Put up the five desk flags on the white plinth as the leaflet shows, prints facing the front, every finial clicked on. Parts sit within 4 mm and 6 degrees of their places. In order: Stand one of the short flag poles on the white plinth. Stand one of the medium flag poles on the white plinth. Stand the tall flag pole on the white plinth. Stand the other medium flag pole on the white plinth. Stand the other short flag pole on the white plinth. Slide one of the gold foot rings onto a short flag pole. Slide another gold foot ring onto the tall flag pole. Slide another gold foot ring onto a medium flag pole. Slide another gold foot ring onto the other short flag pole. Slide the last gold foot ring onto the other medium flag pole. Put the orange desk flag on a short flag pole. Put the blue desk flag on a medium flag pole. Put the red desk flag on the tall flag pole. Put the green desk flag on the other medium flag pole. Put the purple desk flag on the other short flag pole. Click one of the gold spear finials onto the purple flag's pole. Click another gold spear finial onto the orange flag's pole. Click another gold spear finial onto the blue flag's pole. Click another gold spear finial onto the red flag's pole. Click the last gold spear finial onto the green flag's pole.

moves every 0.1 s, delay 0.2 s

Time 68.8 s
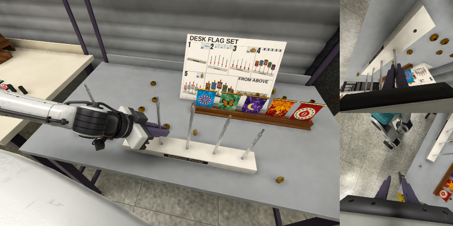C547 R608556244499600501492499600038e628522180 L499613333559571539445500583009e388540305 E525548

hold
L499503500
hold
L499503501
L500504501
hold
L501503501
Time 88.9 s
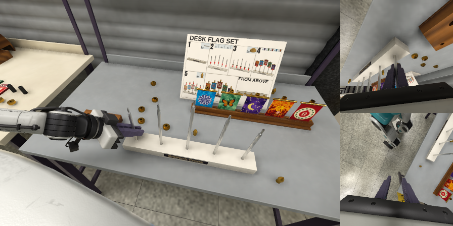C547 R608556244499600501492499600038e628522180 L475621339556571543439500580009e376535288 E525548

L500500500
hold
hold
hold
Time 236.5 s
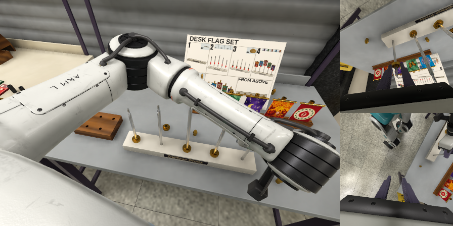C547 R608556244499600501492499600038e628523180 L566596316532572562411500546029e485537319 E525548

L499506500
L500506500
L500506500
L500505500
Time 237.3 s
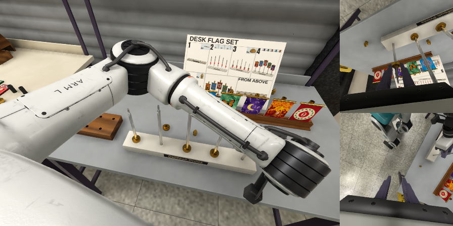C547 R608556244499600501492499600038e628523180 L566601315532572562411500546029e485540318 E525548

L501505500
L500505500e502499499
L500506500
L501505500
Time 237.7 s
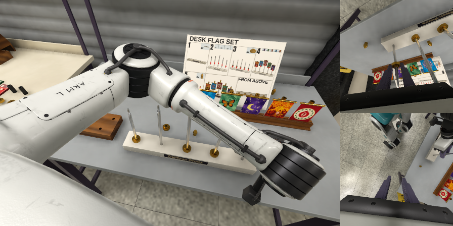C547 R608556244499600501492499600038e628523180 L566603316532572562411500546029e486542318 E525548

L501505499
L500506499
L500506500
L500505500
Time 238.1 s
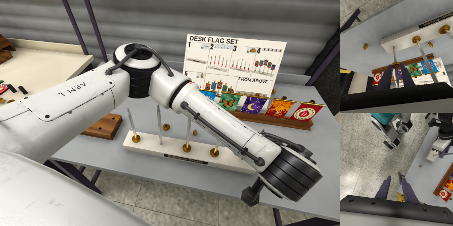C547 R608556244499600501492499600038e628523180 L567605315532572562411500546029e486542318 E525548

L501505500
L501505500
L500505500
L500506500
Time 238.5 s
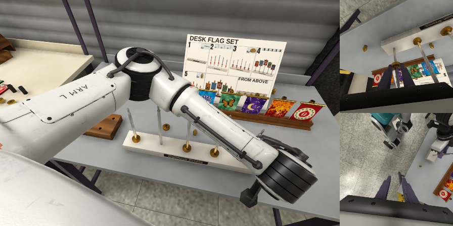C547 R608556244499600501492499600038e628523180 L567608315532572562411500546029e486543318 E525548

L500506500
L500506500
L500505500
L500505500
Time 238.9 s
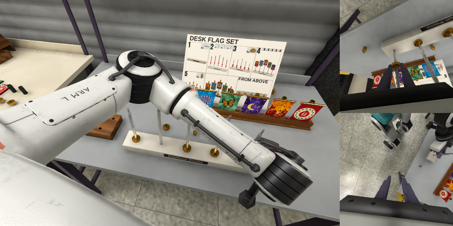C547 R608556244499600501492499600038e628523180 L567610316532572562411500546029e486545317 E525548

L500506500
L500506500
L500505500
L500505500
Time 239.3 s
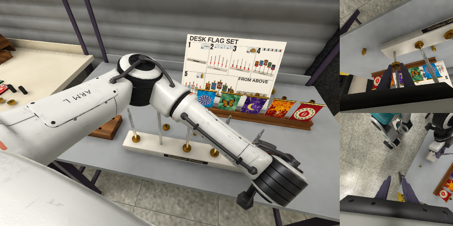C547 R608556244499600501492499600038e628523180 L567613316532572562411500546029e486546317 E525548

L500506500
L500506500
L500505500
L501505500
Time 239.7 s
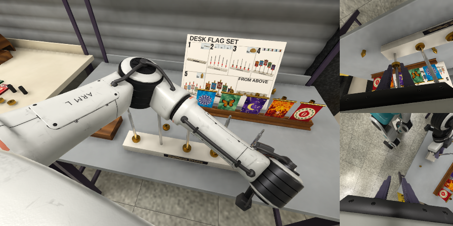C547 R608556244499600501492499600038e628523180 L567615316532572562411500546029e486548317 E525548

L501505500e501499499
L500506500
L500506500
L500506500
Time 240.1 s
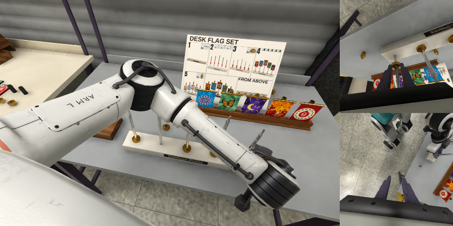C547 R608557244499600501492499600038e628523180 L567618316532572562411500546029e487549316 E525548

L500505500
L500505500
L501505500
L501505500
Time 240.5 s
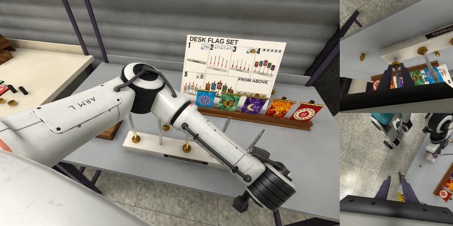C547 R608557244499600501492499600038e628523180 L567621316532572562411500546029e487550316 E525548

L501505500
L501506500
L501506500
L501505500
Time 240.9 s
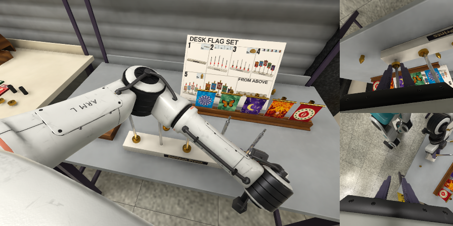C547 R608557244499600501492499600038e628523180 L567623316532572562411500546029e487552315 E525548

L501505500
L501504500
L501503500
L500503500
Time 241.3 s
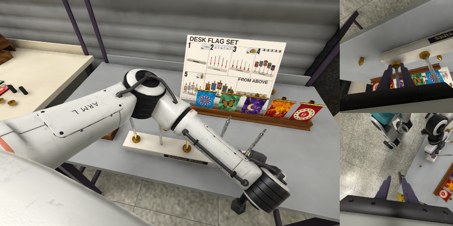C547 R608557244499600501492499600038e628523180 L567626316532572562411500546029e487553315 E525548

L500503500
L500503500
L500503500
L500503500
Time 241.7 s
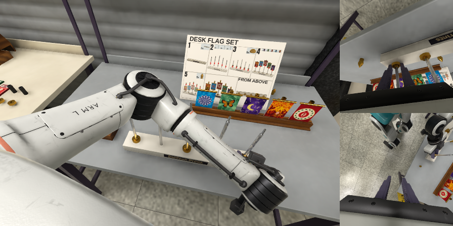C547 R608557244499600501492499600038e628523180 L567627316532572562411500546029e487554314 E525548

L500500500
hold
hold
hold
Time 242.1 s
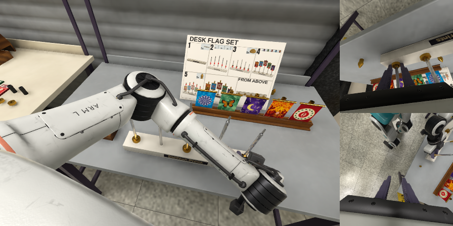C547 R608557244499600501492499600038e628523180 L567627316532572562411500546029e487555314 E525548

hold
hold
L500500500500500500522
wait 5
L500499500
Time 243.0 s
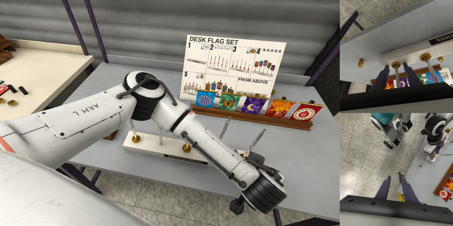C547 R608557244499600501492499600038e628523180 L567627316532572562411500546051e487555314 E525548

L499495499
L498488497
L497477495
L496470494
L497479497
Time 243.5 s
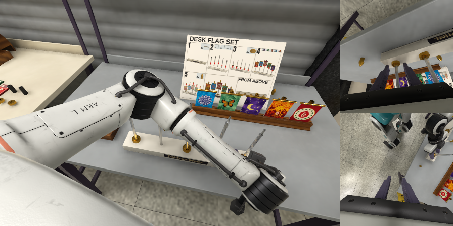C547 R608557244499600501492499600038e628523180 L567625315532572562411500546051e487553315 E525548

hold
L500500500
hold
L500497499
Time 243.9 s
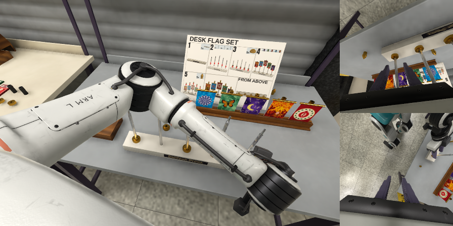C547 R608557244499600501492499600038e628523180 L566616313532572562411500546051e486550316 E525548

L502478500e502485502
L503458500e502475504
L503450499e500473504
L501449500e499474503
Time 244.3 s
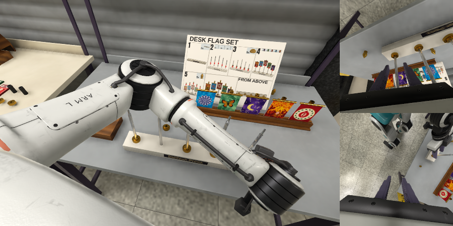C547 R608557244499600501492499600038e628523180 L566612313532572562411500546051e486547317 E525548

L500448500e500473502
L499450499e499474501
L498450500e497474501
L494451501500500500500e494473502
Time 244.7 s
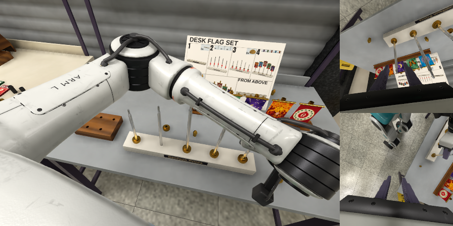C547 R608557244499600501492499600038e628523180 L566589313532572561411500546051e486535318 E525548

L480461506499502501500e477469509
L466473512497505502500e460474516
L459482517496506502500e449488519
L457486520496507502500e444496518
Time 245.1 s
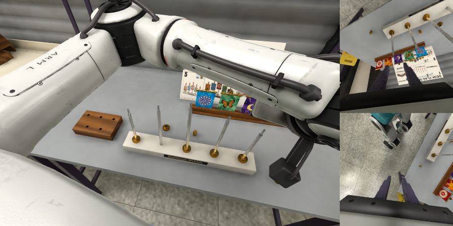C547 R608557244499600501492499600038e628523180 L562569314533573560412500548051e481522320 E525548

L457489520497508503500
L458491519497509503500
L462494519497511502500
L465496520498514502500
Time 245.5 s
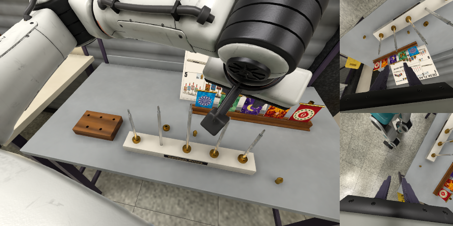C547 R608557244499600501492499600038e628523180 L543562322537577552418500557051e457520328 E525548

L469498520499516502500e443518495
L472499519499516502500
L475499518499516502500
L477499517500517501500
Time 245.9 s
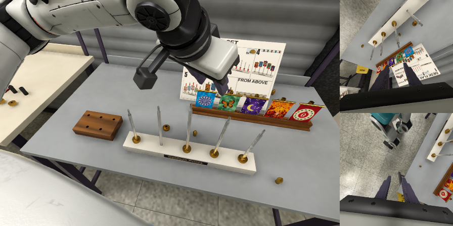C547 R608557244499600501492499600038e628523180 L528560331545579541432500573051e430526328 E525548

L476501516500517501500
L475501515499517501500
L475499515499517501500
L476500515500517502500
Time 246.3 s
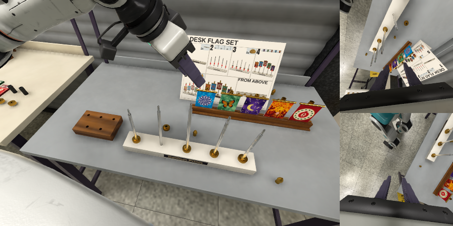C547 R608557244499600501492499600038e628523180 L517559338552581528453500588051e411531322 E525548

L478504514500517502500
L482508513500518501500
L486512512500518500500
L489516511500517500500
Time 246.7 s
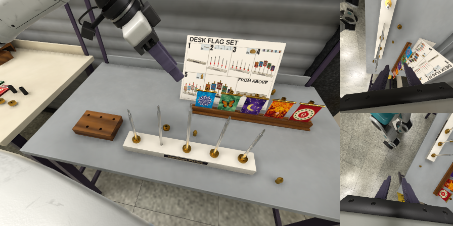C547 R608557244499600501492499600038e628523180 L506560345556582512478501598051e402534317 E525548

L492521511501517501500
L495525510501517501500
L495525509500517500500
L493525509500517500500
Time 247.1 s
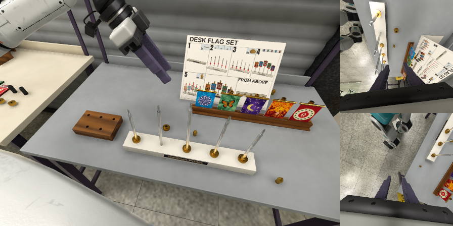C547 R608557244499600501492499600038e628523180 L501567350557582496505501600051e401538317 E525548

L495531508501516500500e510507506
L498539506501514501500
L504544503501508501500
L507549499
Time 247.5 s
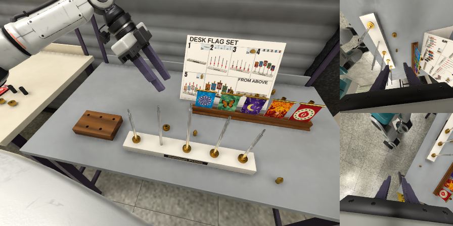C547 R608557244499600501492499600038e628523180 L498579354554582481531501595051e406541319 E525548

L505550498
L502549498
L501549500
L501547502e505515498
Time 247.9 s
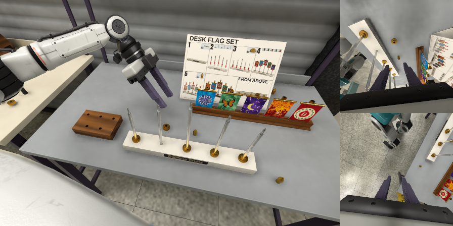C547 R608556244499600501492499600038e628523180 L500599354552582478538501592051e408548320 E525548

L500542502e505512498
L499535501e504511498
L498529500500500500500
L498522500
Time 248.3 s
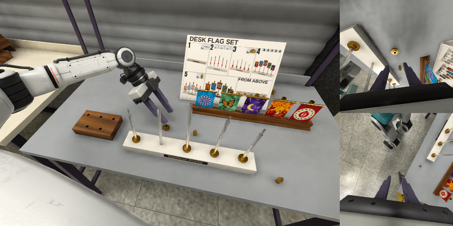C547 R608557244499600501492499600038e628523180 L501621354552582478538501593051e410556318 E525548

L499514500
L500507501
L500503501
L500501500
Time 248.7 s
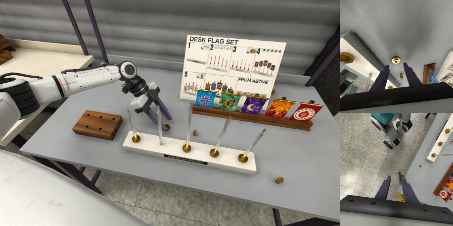C547 R608557244499600501492499600038e628523180 L500631354553582478538501592051e412560318 E525548

hold
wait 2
L500501500
L500504500
L500506500
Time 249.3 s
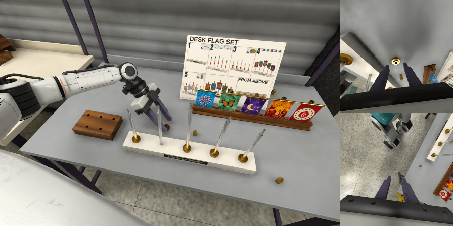C547 R608557244499600501492499600038e628523180 L500632354552582478538501593051e412560318 E525548

L500505500
L500504500
L500504501
L500504501
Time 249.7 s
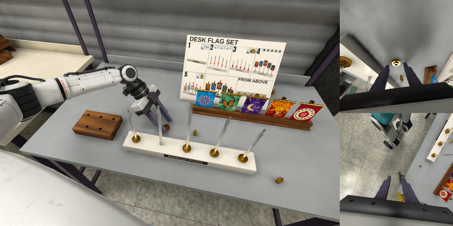C547 R608557244499600501492499600038e628523180 L500634354552582478538501592051e412561318 E525548

L500503501
L500502501
L500502500
hold
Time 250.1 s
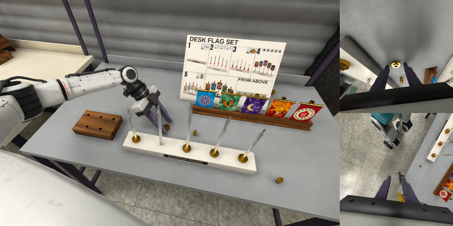C547 R608557244499600501492499600038e628523180 L500635355552582478538501593051e413562318 E525548

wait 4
L500501500
L499502500
hold
hold
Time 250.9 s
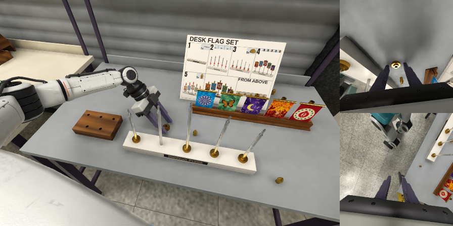C547 R608557244499600501492499600038e628523180 L500636355552582478538501593051e413562318 E525548

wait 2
L500500500500500500460
L500500500500500500460
L500500500500500500460
hold
L500500500500500500460
hold
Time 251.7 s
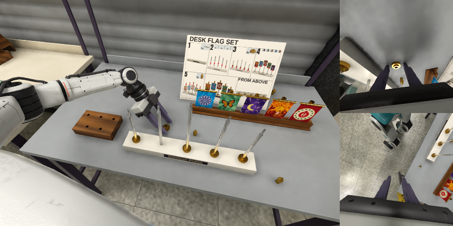C547 R608557244499600501492499600038e628523180 L500636355552582478538501593041e413562317 E525548

hold
hold
L500494500
L500487500
L501478500
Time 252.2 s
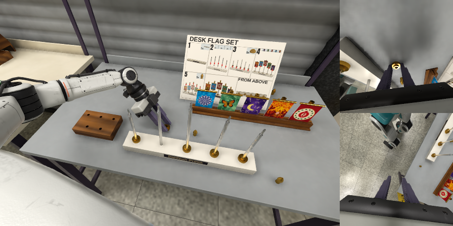C547 R608557244499600501492499600038e628523180 L500636354552582478538501593029e413562317 E525548

L501471499
L500461498e492483502
L501454498e492480503
L501453499e495482503
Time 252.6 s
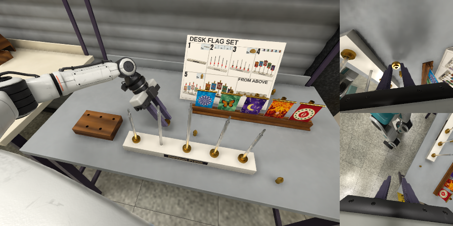C547 R608557244499600501492499600038e628523180 L500625354552582478538500593029e411559318 E525548

L501454500e497484503
L500453501
L499452500500500500500
L499452500500495500500
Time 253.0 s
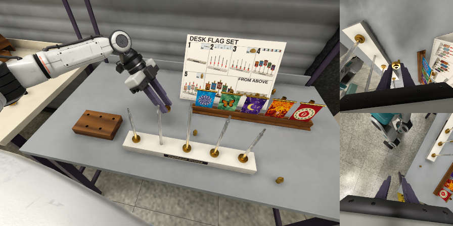C547 R608556244499600501492499600038e628522180 L500603354552582478538500593029e408550319 E525548

L500454499500490499500
L500462498500487499500
L499470498500485500500
L499472499499484500500e489487494
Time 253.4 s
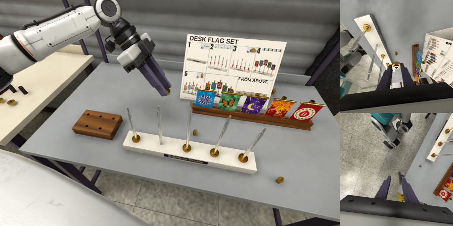C547 R608556244499600501492499600038e628523180 L500583354555582485528500596029e406543319 E525548

L499473498499484500500e490486494
L499478497500484500500
L499484496500483499500
L499489495500483499500
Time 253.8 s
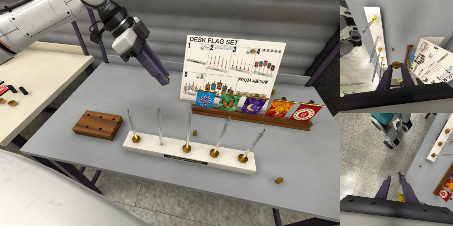C547 R608557244499600501492499600038e628523180 L500572353557582498503500600029e401539316 E525548

L499492494500484500500
L499495494499484500500
L499497493499484500500
L498498493500483500500
